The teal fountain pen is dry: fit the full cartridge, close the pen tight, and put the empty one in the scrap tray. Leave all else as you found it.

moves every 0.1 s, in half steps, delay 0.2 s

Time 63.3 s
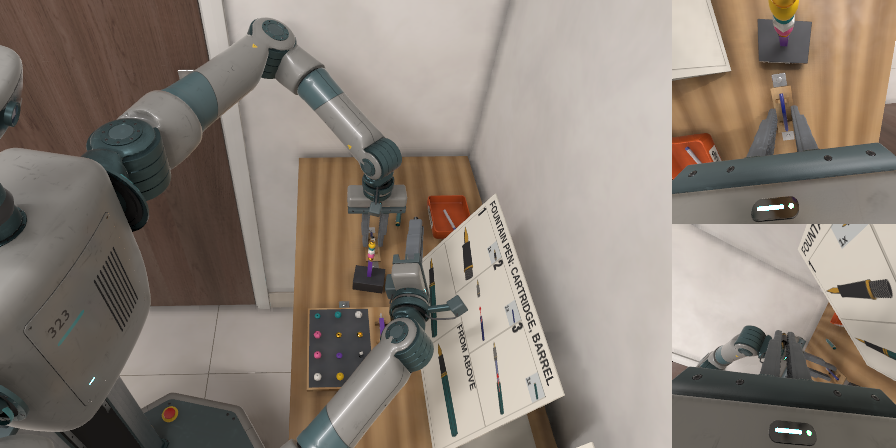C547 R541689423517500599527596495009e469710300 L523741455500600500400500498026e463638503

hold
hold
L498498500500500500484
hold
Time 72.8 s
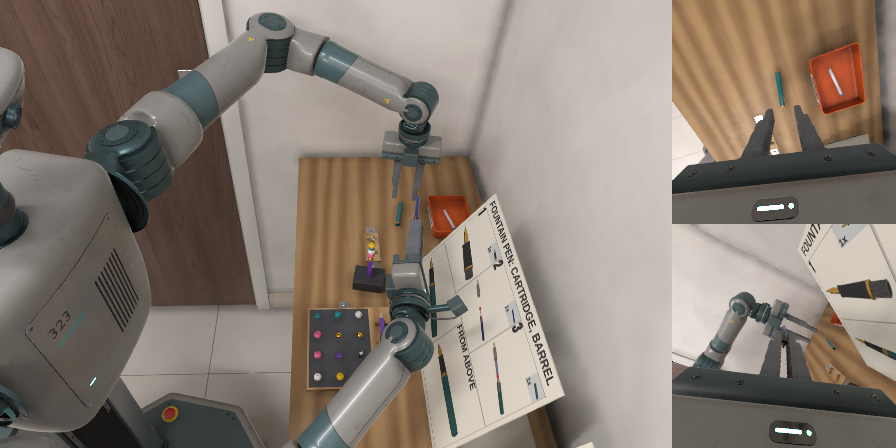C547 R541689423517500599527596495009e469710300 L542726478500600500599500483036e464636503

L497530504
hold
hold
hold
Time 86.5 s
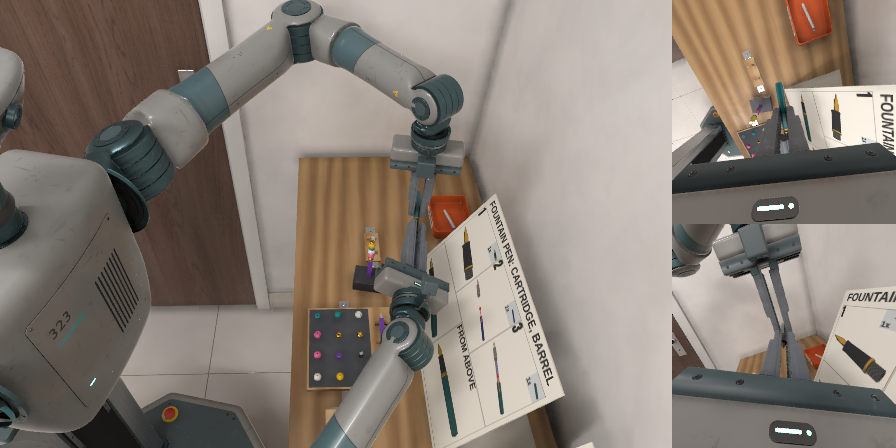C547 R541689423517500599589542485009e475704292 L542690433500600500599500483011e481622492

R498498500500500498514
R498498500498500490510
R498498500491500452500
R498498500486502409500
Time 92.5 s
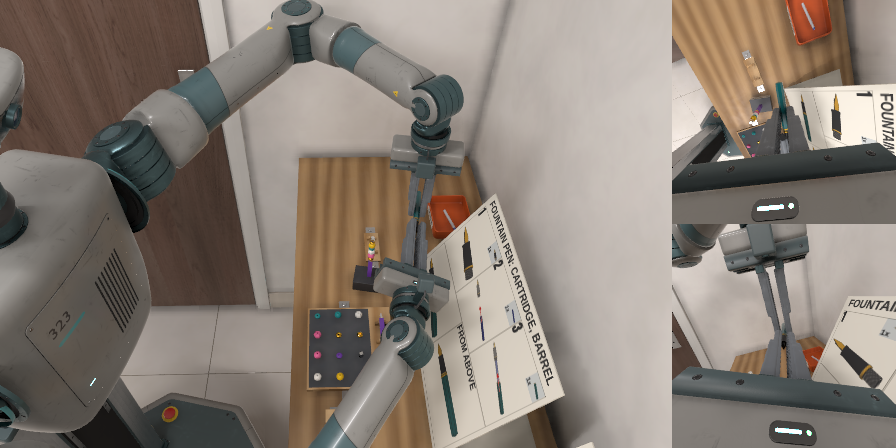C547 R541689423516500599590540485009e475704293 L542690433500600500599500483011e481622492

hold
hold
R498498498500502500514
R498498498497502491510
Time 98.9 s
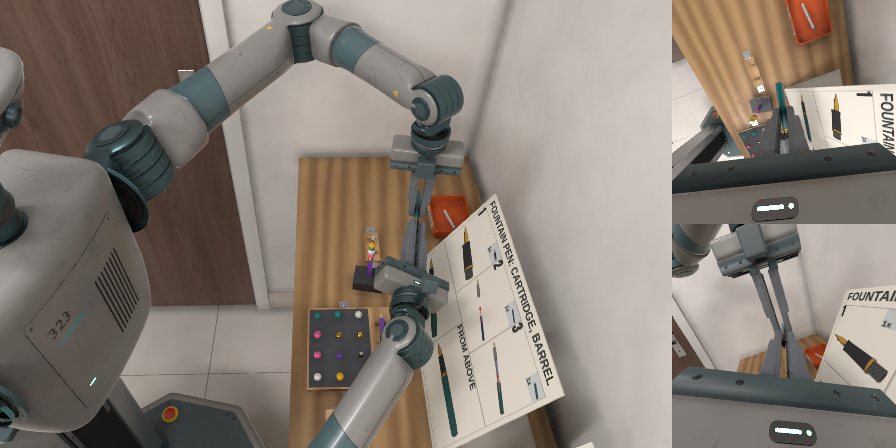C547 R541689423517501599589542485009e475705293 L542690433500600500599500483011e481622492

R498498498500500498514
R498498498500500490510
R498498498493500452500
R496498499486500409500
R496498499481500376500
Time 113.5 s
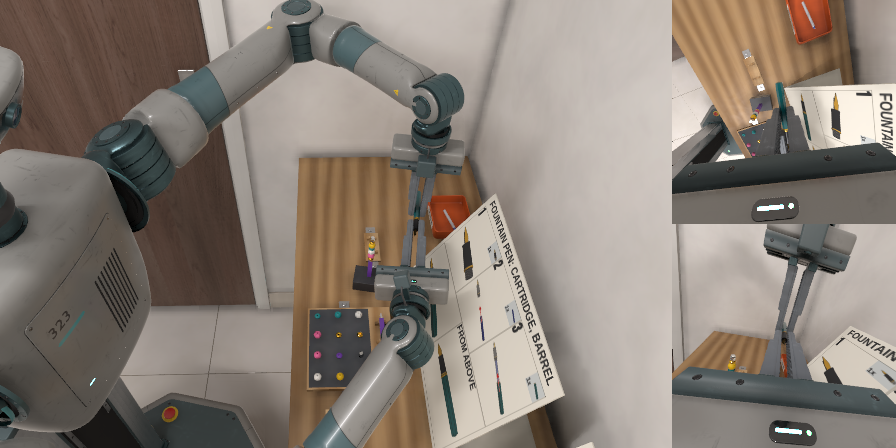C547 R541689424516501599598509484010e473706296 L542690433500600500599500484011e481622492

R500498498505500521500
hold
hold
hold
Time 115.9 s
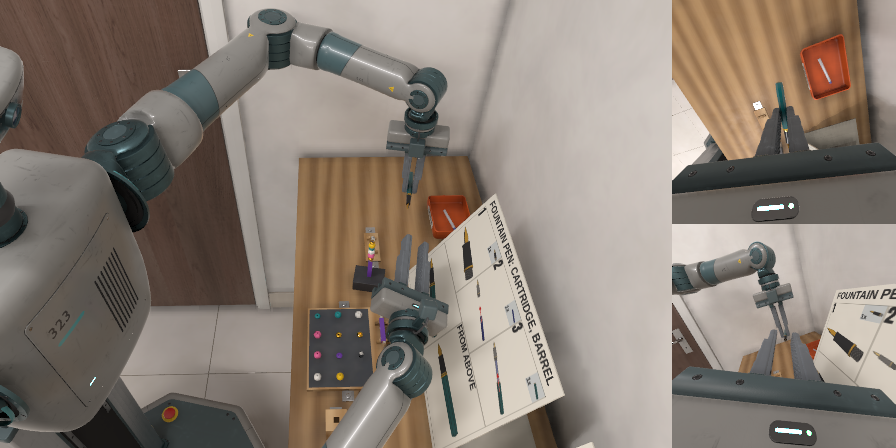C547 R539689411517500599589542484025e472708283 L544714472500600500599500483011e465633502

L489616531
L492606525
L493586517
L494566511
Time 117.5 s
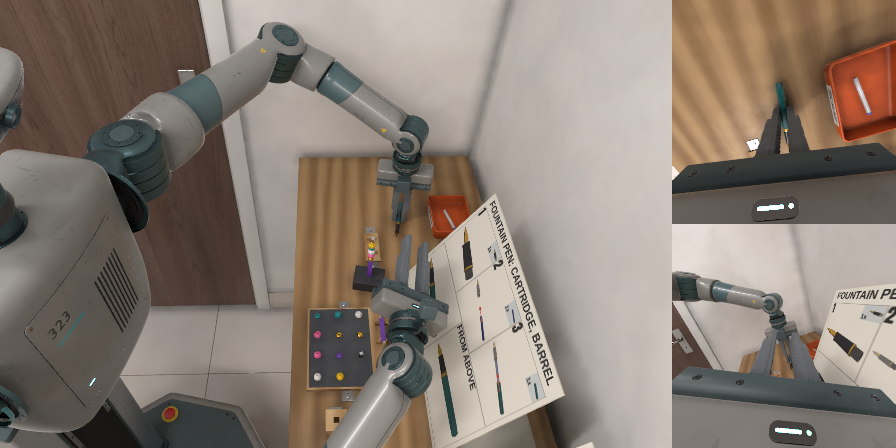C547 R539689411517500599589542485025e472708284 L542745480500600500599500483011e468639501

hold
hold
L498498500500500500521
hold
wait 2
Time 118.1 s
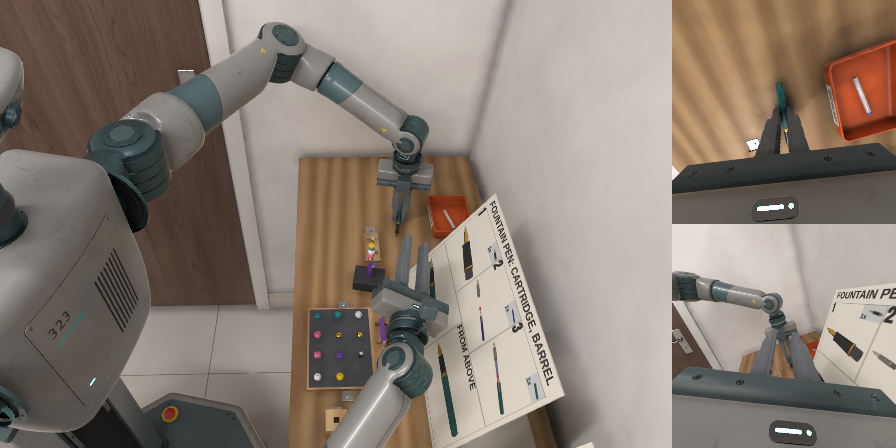C547 R539689411517500599589542485025e472708284 L542745480500600500599500483031e468639501

L496492497
L496484497
L498466498
L498442498
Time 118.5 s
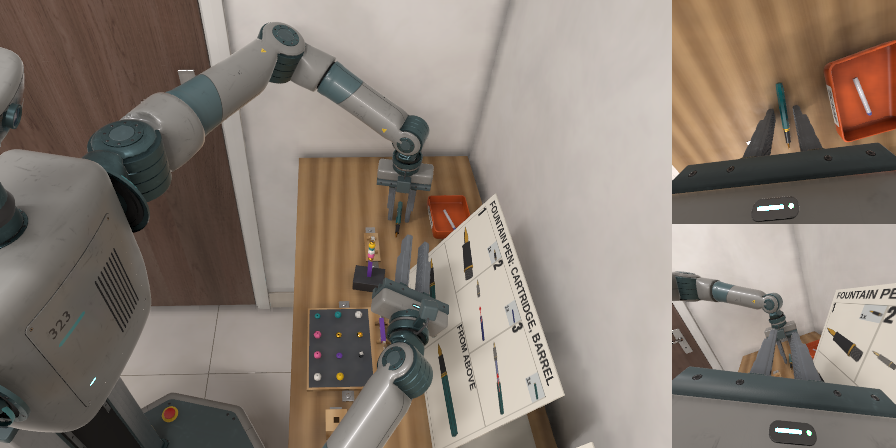C547 R539689411517500599589542485025e472708284 L542744480500600500599500483032e468639501

L498420498
L496402499
L496402499
L496418499
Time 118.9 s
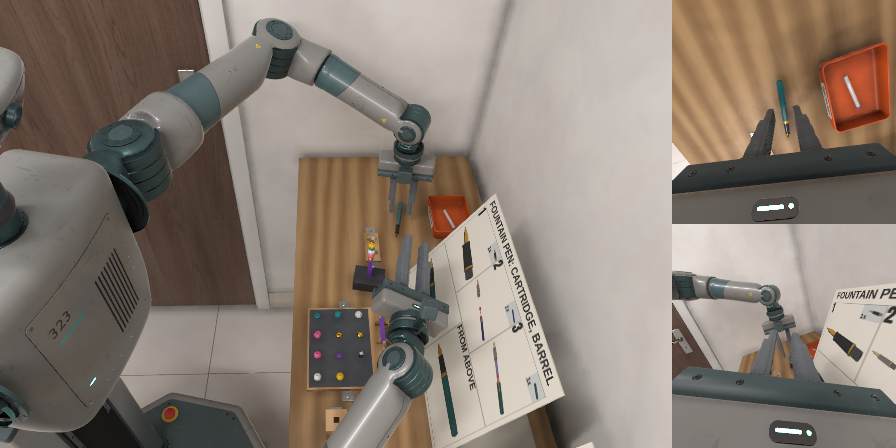C547 R539689411517500599589542485025e472708284 L542733480500600500599500483032e464637503

L498444498
L498470498
hold
hold
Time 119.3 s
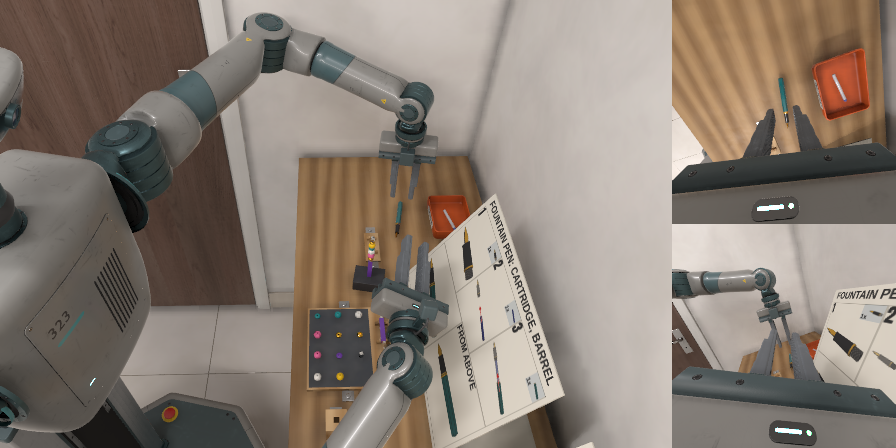C547 R539689411517500599589542485025e472708284 L542723480500600500599500483032e462635504

hold
hold
hold
hold
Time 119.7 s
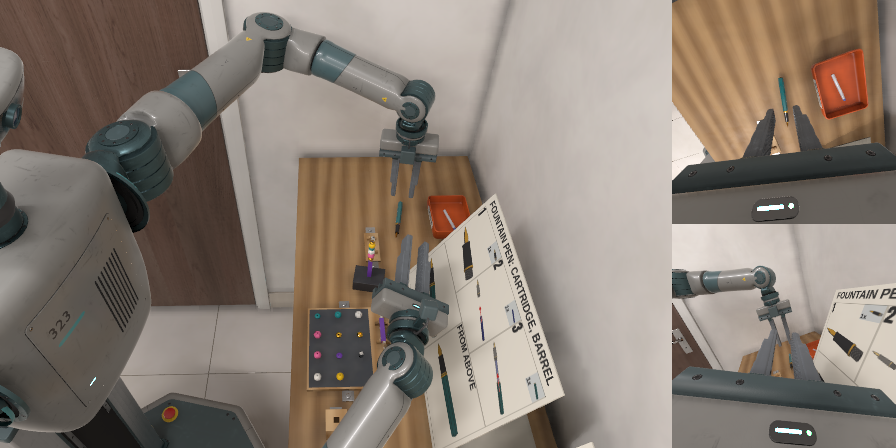C547 R539689411517500599589542485025e472708284 L542722480500600500599500483032e462635504

hold
hold
hold
hold
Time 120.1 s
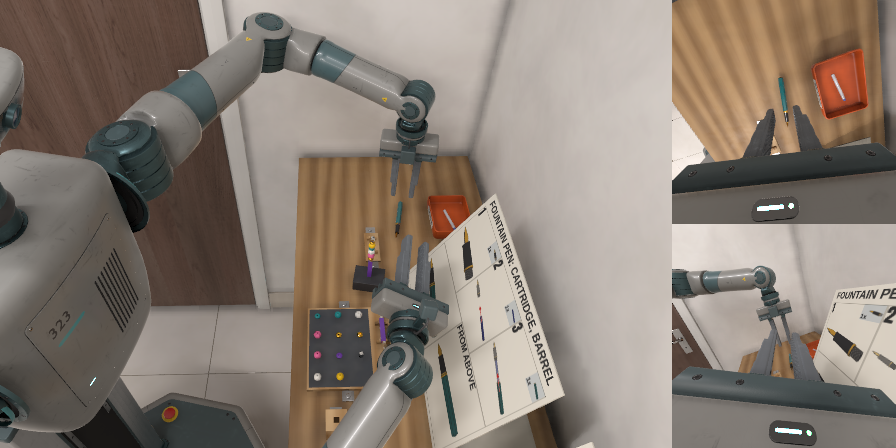C547 R539689411517500599589542485025e472708284 L542722480500600500599500483032e462635504

done
